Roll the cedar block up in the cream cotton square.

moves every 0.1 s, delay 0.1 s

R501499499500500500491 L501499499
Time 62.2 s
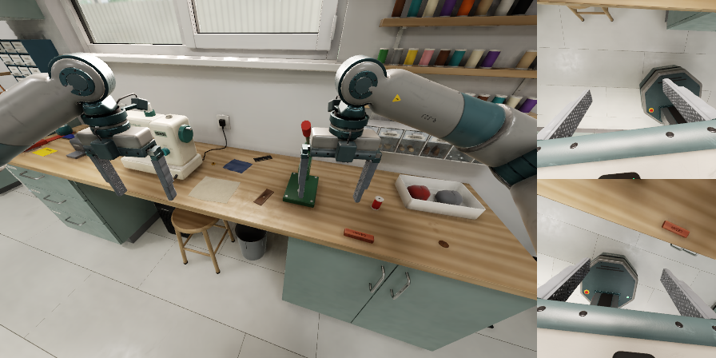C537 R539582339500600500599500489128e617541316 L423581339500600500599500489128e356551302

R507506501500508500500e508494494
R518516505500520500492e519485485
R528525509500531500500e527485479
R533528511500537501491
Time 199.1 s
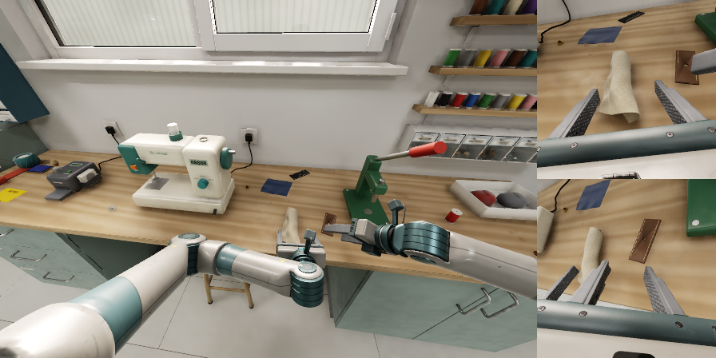C537 R556632349462570560584554492064e656586266 L525640355505551586600500494099e443622323

L497480508487504501500
L498487510482502502491e499485511
L498492511478501502500e503485511
L499494512476500502491e506484511
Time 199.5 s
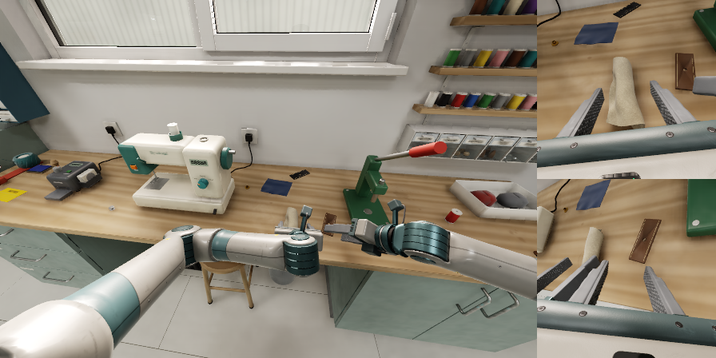C537 R556632349462570560584554492064e656586266 L524633359507567574599500490084e441616327

L498496511474500502500e504476515
L498498511474500503492e501466520
L498499511474500503500e498458523
L498500511475500502493e497455523
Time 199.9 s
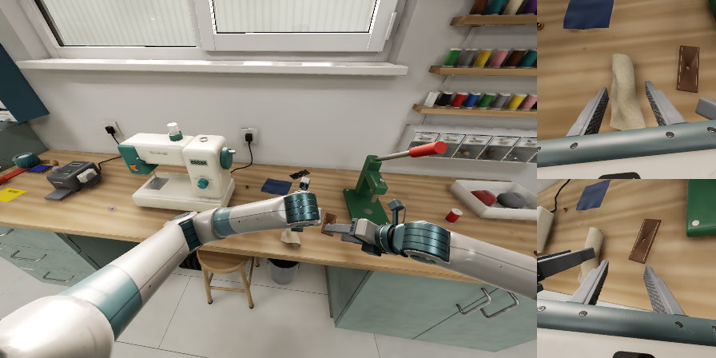C537 R556632349462570560584553492064e656586266 L524633363505584553599500490067e442610331

L498500510476500502500e498459519
L497501509477500502494e499463516
L498501507479500502500e502469512
L498503506481500501500e502472510
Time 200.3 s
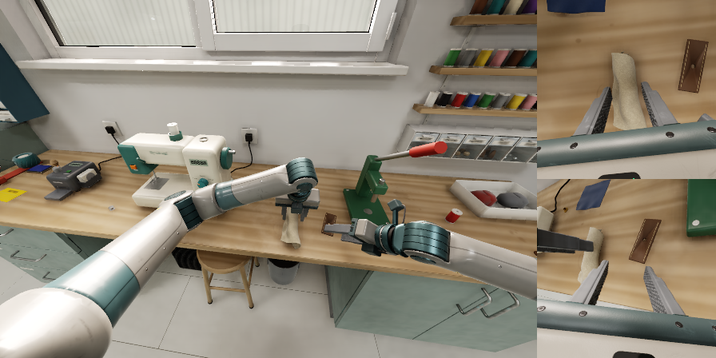C537 R556632349462570560584553492064e656586266 L523634367502596527599501490054e441595338

L499510505485500501500e502479507
L499518504489500500500e501486505
L499521503494500500500e501495502
L499518501498500500484
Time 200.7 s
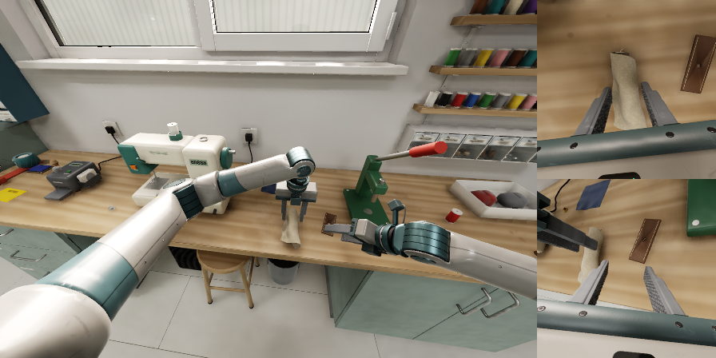C537 R556632348462570560584554492064e656586266 L523638369501600510599500490054e442587341

L499510500
L498505499
hold
L499500500500500500481
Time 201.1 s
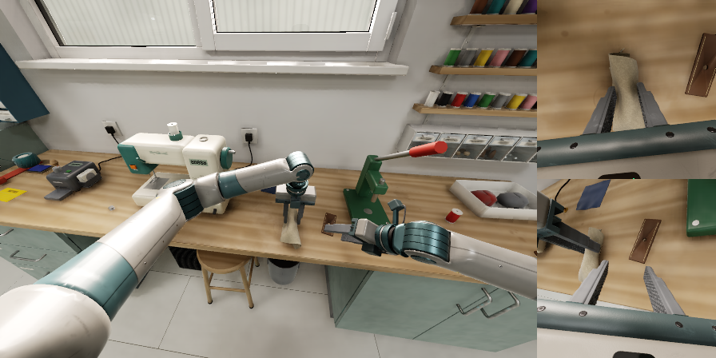C537 R556632348462570560584554492064e656586266 L523642369501600509599500490038e441588341

hold
hold
L499499499
hold
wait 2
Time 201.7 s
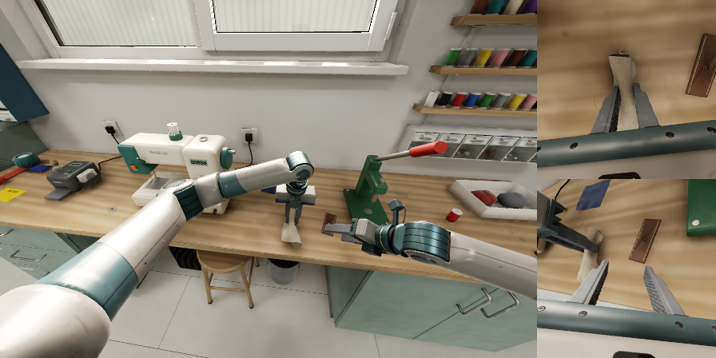C537 R556632348462570560584554492064e656586266 L523642369501600509599500490024e441588341

hold
L498492499
L497484499
L495472500e497482505
L492464500e493469508
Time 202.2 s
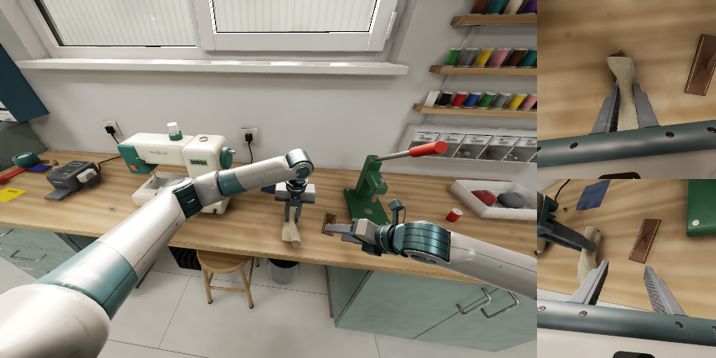C537 R556632348462570560584554492064e656586266 L522639369501600509599500490024e441587341

L489458500e489460509
L487457500e487454509
L487461500e488462506
L489469500e490474503
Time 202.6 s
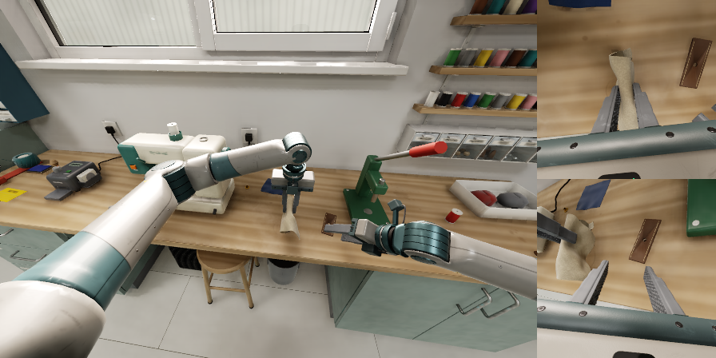C537 R556632348462570560584554492064e656586266 L519625370501600509599500490023e437575344

L493481500
L496491500
hold
L499498499
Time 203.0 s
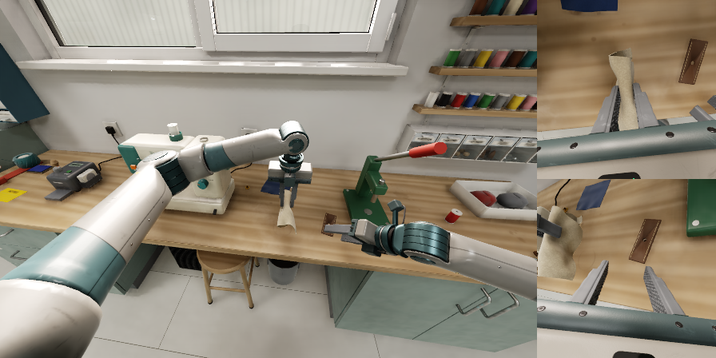C537 R556632348462570560584554492064e656586266 L517620370501600509599500490023e435568345

hold
hold
hold
hold
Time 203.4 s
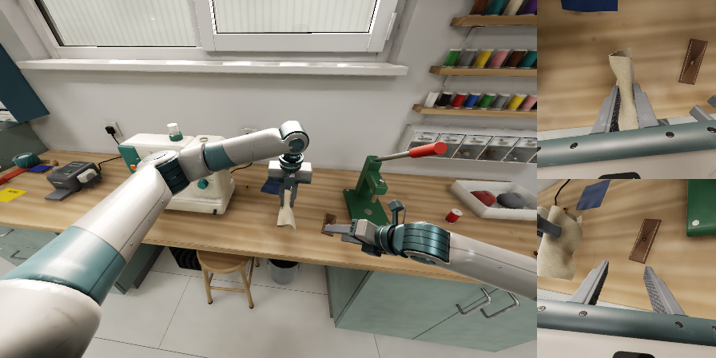C537 R556632348462570560584554492064e656586266 L517619370501600509599500490023e435568345

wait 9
L509505498
L520512497
L530520495
L533524495
L528526496
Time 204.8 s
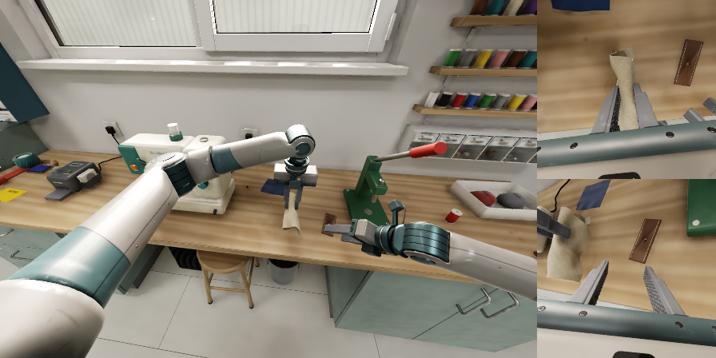C537 R556632348462570560584553492064e656586266 L523623369501600509599500490023e441570345

L518525497
L500523499
L483522500
L471519502
